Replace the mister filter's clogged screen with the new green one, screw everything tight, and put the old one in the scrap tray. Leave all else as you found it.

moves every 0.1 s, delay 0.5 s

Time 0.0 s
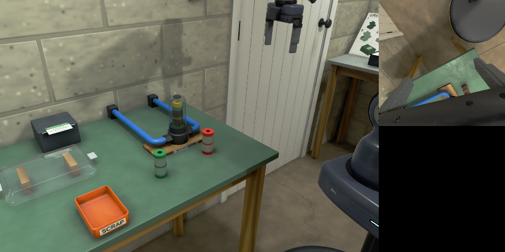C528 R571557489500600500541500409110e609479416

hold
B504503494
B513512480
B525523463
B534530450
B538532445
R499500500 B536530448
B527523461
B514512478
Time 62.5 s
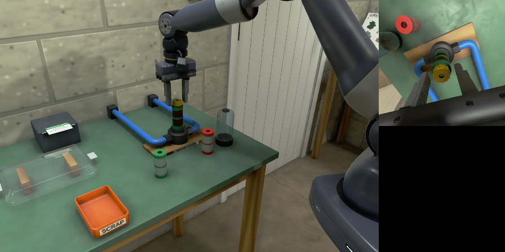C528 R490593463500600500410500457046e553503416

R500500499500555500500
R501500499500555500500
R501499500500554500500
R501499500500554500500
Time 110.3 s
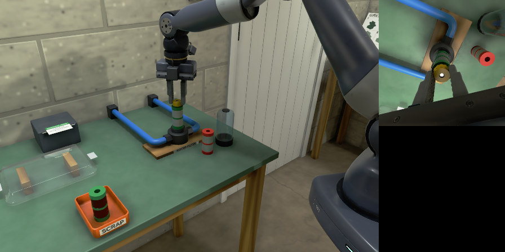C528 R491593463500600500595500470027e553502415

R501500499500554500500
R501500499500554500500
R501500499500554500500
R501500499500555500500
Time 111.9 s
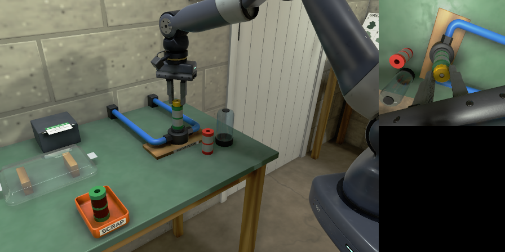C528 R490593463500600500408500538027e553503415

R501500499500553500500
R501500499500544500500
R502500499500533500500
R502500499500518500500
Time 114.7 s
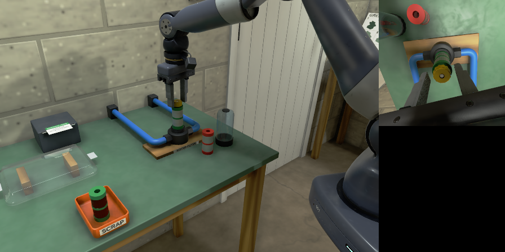C528 R491593463500600500441500419045e553503415

R501500500500445500500
R501500500500446500500
R501500500500445500500
R501499500500448500460
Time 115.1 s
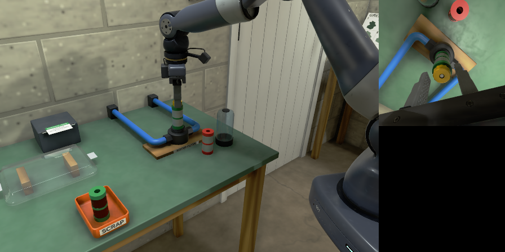C528 R491593463500600500519500402045e553503415

R500499500500463500460
R500499499500480500460
R501499499500492500464
hold
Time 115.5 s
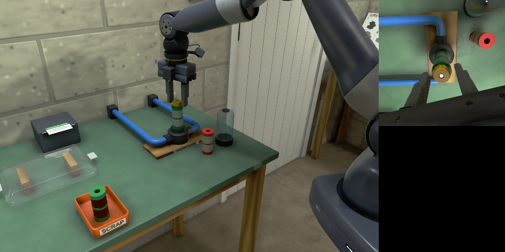C528 R491593463500600500585500448045e553503416

hold
hold
hold
R501499499500516500500
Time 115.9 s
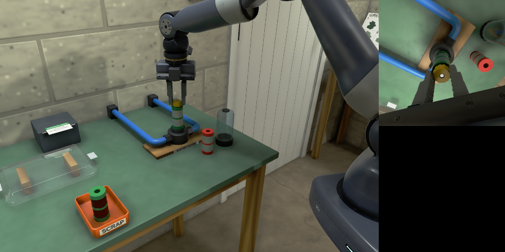C528 R491593463500600500600500492028e553503416

R501499499500532500500
R501499499500542500500
R502499499500547500500
R501499499500550500500
R501499499500551500500
R501499499500551500500
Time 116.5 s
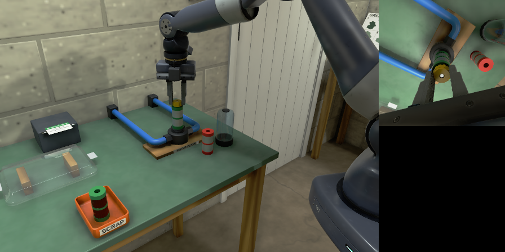C528 R491593463500600500599500484027e553503416

R501499499500551500500
R501499499500552500500
R501499499500552500500
R501499499500551500500
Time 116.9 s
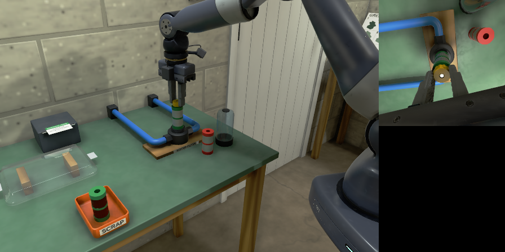C528 R491593463500600500566500425027e553503415

R501499499500550500500
R501499499500551500500
R501499499500552500500
R501499499500551500500
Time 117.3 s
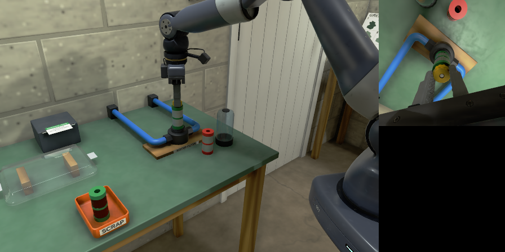C528 R491593463500600500496500400027e553503415

R501499499500551500500
R501499499500552500500
R501499499500551500500
R501499499500551500500
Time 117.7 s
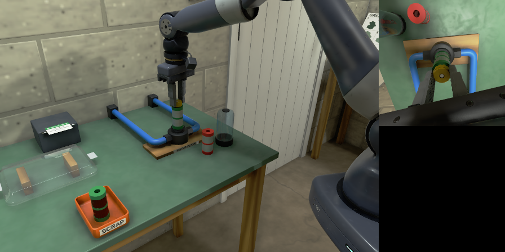C528 R490593463500600500428500431027e553503416

R501498499500551500500
R501498499500551500500
R502498499500551500500
R502498499500551500500
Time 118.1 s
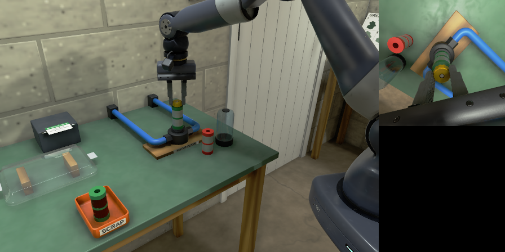C528 R490593463500600500400500501027e553503416

R502498499500551500500
R502498499500551500500
R501498499500550500500
R501498499500541500500
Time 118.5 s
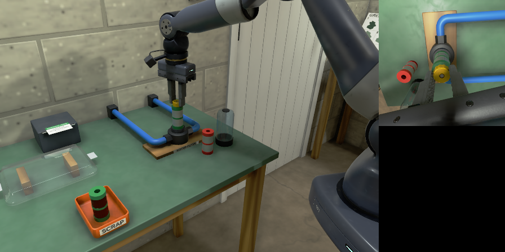C528 R490593463500600500429500570027e553503416

R502498499500531500500
R502498499500517500500
hold
hold
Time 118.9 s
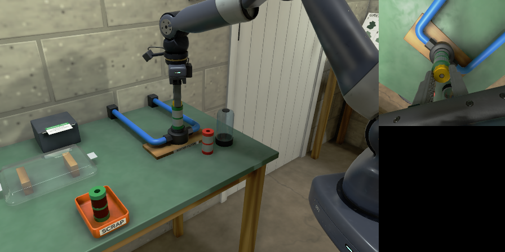C528 R490593463500600500498500600027e553503416

R501498499500497500518
R501499499500492500500
R501498499500474500500
R501499500500456500500
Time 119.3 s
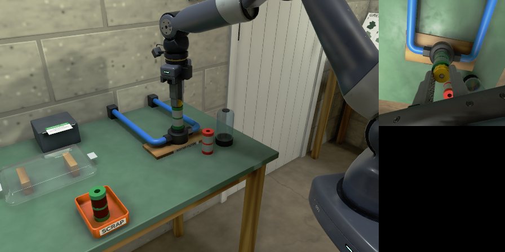C528 R490593463500600500543500590027e553503416

R501499500500448500500
R501500500500447500500
R500499500500447500500
R500500499500447500500
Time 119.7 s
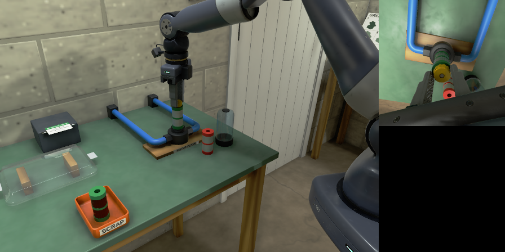C528 R491593463500600500539500592036e553503416

R501500499500447500500
R501500499500447500500
R501499500500447500500
R501499500500447500500
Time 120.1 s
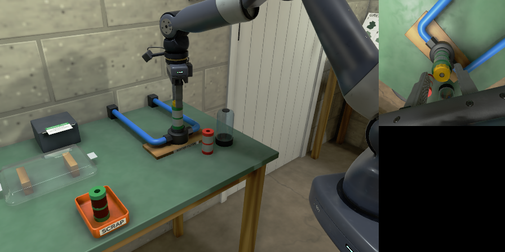C528 R491593463500600500469500595045e553503416

R501499500500446500500
R501499499500446500500
R501499499500447500500
R500499499500447500500
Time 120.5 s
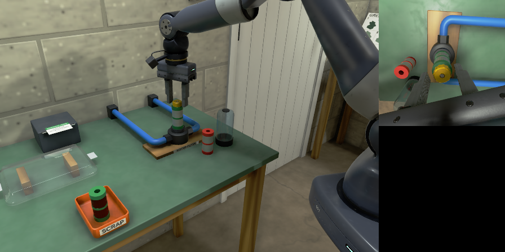C528 R491593463500600500410500544045e553503416

R500499500500447500500
R501499500500448500500
R501500500500447500500
R501500499500448500500
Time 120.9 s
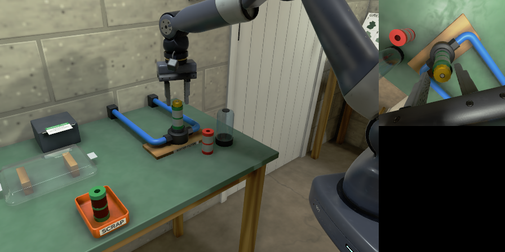C528 R491593463500600500406500467045e553503416

R501500499500448500500
R500499500500447500500
R500499500500447500500
R501499500500446500500
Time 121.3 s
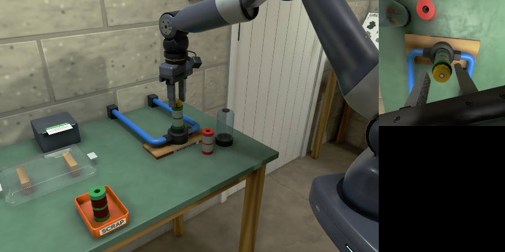C528 R491593463500600500458500409045e553503415

R501499500500447500500
R501499500500448500500
R501500499500447500500
R501500499500447500500
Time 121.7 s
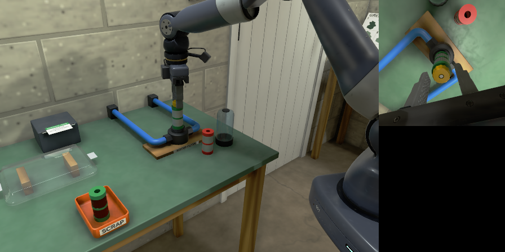C528 R491593463500600500535500406045e553503415

R500499499500447500500
R500499500500450500460
R501500500500465500460
R501500500500482500460
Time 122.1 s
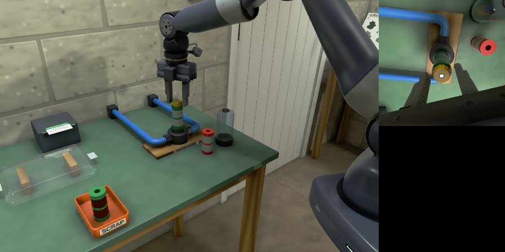C528 R491593463500600500592500460045e553503416

R501499499500493500500
hold
hold
R501499500500516500500
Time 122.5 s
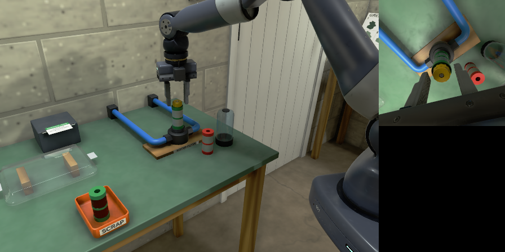C528 R491593463500600500593500537040e553503416

R501499500500533500500
R501499500500545500500
R501499500500550500500
R501499500500553500500
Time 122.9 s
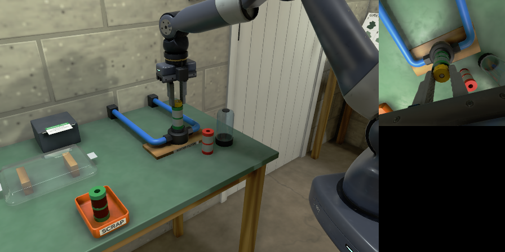C528 R491593463500600500586500552027e553503416

R502499500500554500500
R502499499500555500500
R502499499500555500500
R502499499500554500500
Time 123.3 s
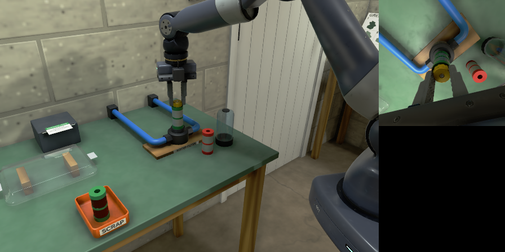C528 R491593463500600500599500512027e553503416

R502499499500554500500
R502499499500554500500
R502499499500554500500
R502499499500555500500
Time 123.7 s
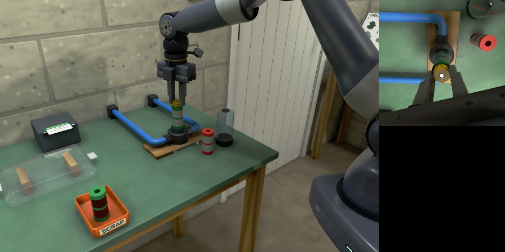C528 R490593463500600500577500436027e553503416

R502499499500554500500
R502499499500555500500
R502499499500555500500
R502499499500555500500
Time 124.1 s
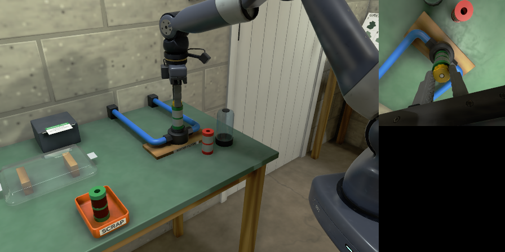C528 R490593463500600500507500400027e553503416

R502499499500555500500
R502499499500554500500
R502499499499554500500
R502499499499555500500
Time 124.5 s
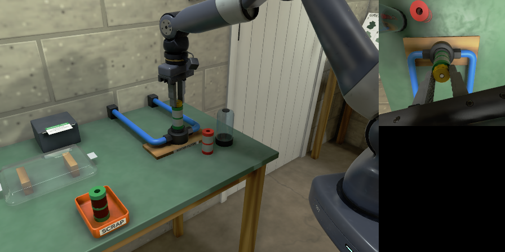C528 R490593463500600500432500427027e553503416

R502499499500554500500
R502499499500554500500
R502499499500552500500
R502499499500540500500
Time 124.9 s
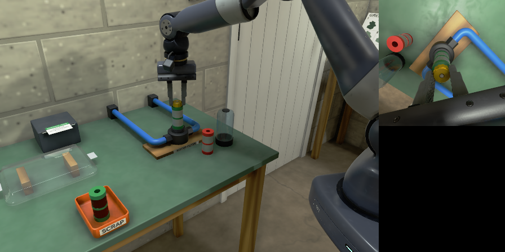C528 R490594463500600500400500500027e553503416

R501499499500526500500
R501499499500514500500
hold
hold
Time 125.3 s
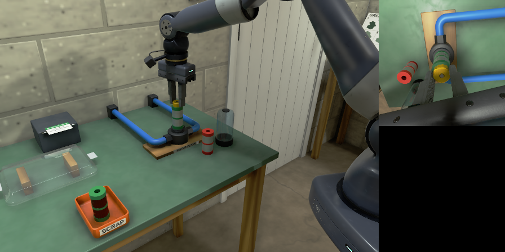C528 R491594463500600500431500573027e553503416

R501499500500502500518
hold
hold
hold
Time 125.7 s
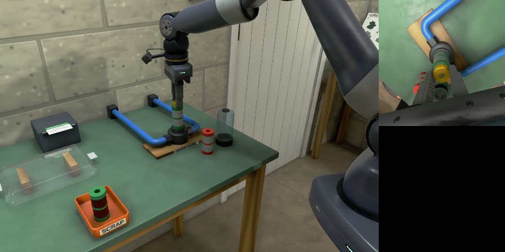C528 R491594463500600500466500594027e553503416

R501498499500499500500
R502489499500492500500
R504479500500484500529
R512478500500481500500
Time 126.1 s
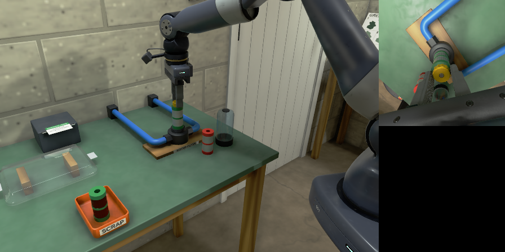C528 R491594463500600500467500594036e553503416

R521484499500481500500
R534494499500481500500
R545502499500480500500
R549508499500480500500
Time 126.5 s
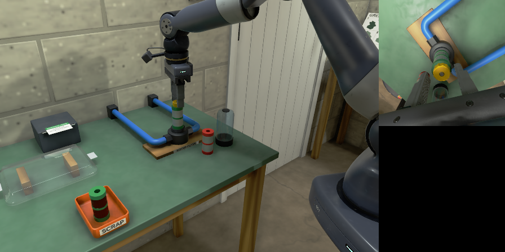C528 R491592463500600500463500593045e554502415

R548511499500481500500
R545512499500481500500
R538510500500480499500
R529507501500480499500
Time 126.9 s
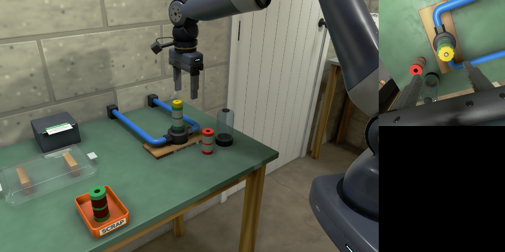C528 R500585463500600500438500579074e561496413

R519504501500482499500
R509502500500489500500
R503500500
hold
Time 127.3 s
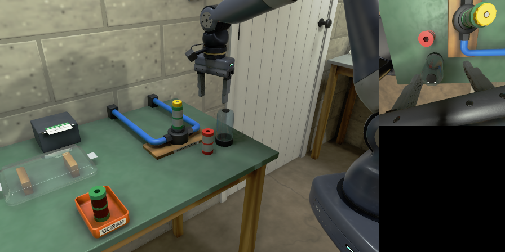C528 R520590463499600500418499557074e572490410

hold
hold
hold
R499501500
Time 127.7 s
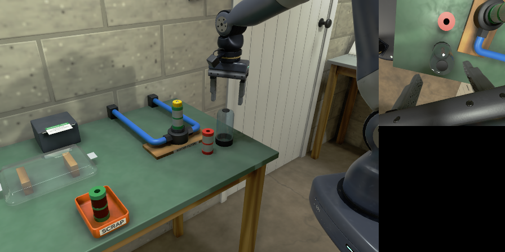C528 R529592464500600500406500535074e576488410

hold
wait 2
R500512500500491500500
R500525500500483500500
R500533500500481500500
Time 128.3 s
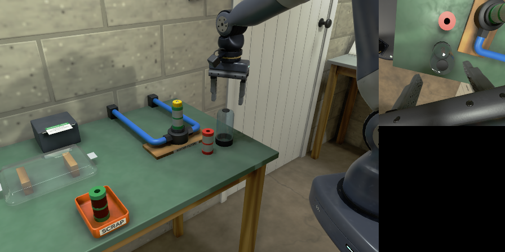C528 R529592464500600500406500535074e576488410

R499533499500481500500
R500527499500480500500
R500517499500480500500
R500510500500481500500
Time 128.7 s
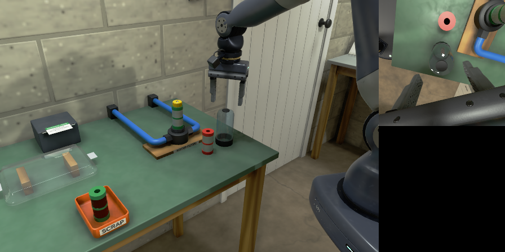C528 R529594464500600500405500530074e575489411

R500507500500482500500
R501503500501489500500
hold
hold
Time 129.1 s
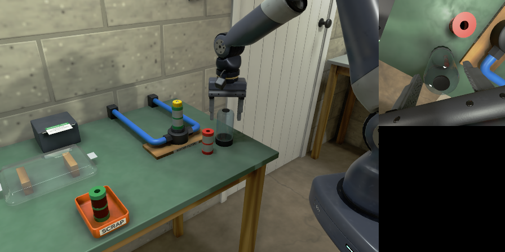C528 R528608464500600500400500501074e570493416

hold
R500499500500500500460
R500499500500500500460
R500500499500500500460
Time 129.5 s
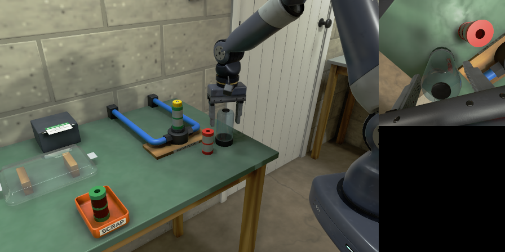C528 R528611464500600500403500477074e569494418

R500500499500500500460
R500500499500500500460
R500500500500500500490
R500492499500496500490
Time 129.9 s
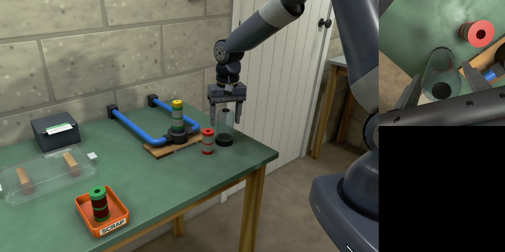C528 R528611464500600500403500477066e569494418

R500478499500488500490
R497462499500482501500
R492451500500480500500
R486448499500480500500
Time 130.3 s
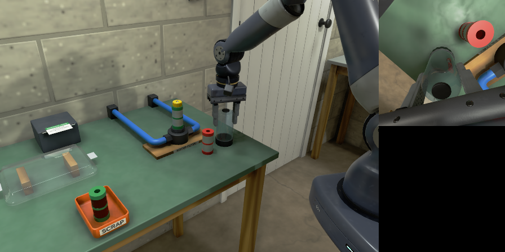C528 R528611464500600500403500477053e569494418

R480450499499481500500
R472455499499481500500
R463461500500481500500
R456468500500480500500
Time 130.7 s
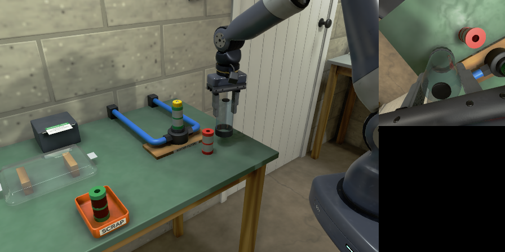C528 R527600464500600500409500458053e572491414

R452476500500481500500
R455484500500481500500
R462490500500481500500
R473494500500481501500
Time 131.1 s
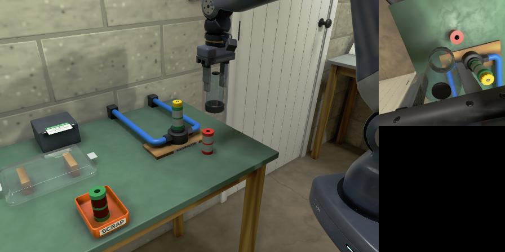C528 R517579463500600500425500433053e573488408

R482496500500480501500
R490497500500485500500
R496498500500493500500
hold
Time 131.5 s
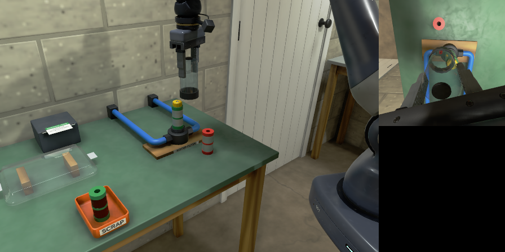C528 R497569463501600500448500415053e563494411

hold
hold
hold
hold
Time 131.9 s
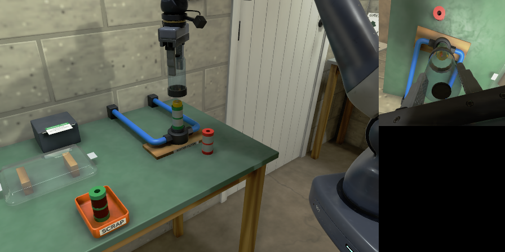C528 R490568463501600500470500405053e557498413

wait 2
R501512499500492500500
R501526499500483500500
R500536500500480500500
R501537501501481501500
R502539500500481501500
R502537499500483500500
